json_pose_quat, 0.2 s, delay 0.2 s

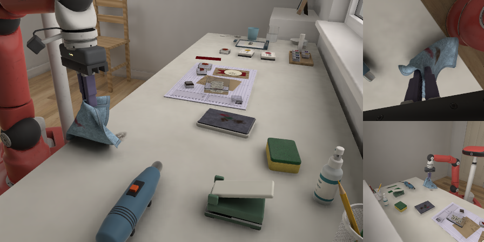R 414 177 866, 5 2 -100, -94 -32 -5, 7. Camera 1025 84 1134, -78 42 -47, 45 89 3
{"arm": {"position": [0.414, 0.177, 0.866], "rotation": [0.020, -0.813, 0.581, -0.015], "gripper": 0.007}}

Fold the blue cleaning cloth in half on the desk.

{"arm": {"position": [0.376, 0.164, 0.942], "rotation": [0.063, -0.814, 0.575, -0.045]}}
